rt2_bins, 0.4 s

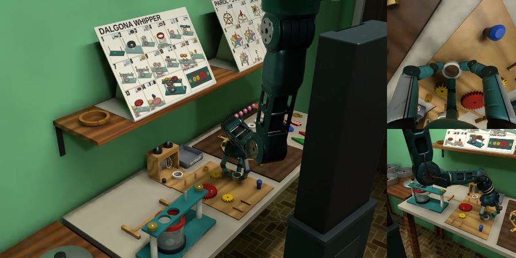R 382 -177 832, 0 0 -100, -42 91 0, 35, tips 0 -27 152, 24 14 152, -20 12 152. Base. Camera -525 797 1698, 68 -57 -45, -64 -77 0

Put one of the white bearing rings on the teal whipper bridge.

0 127 145 148 128 129 135 220 128 128 128 128 128 128 128 128 128 128 128 128
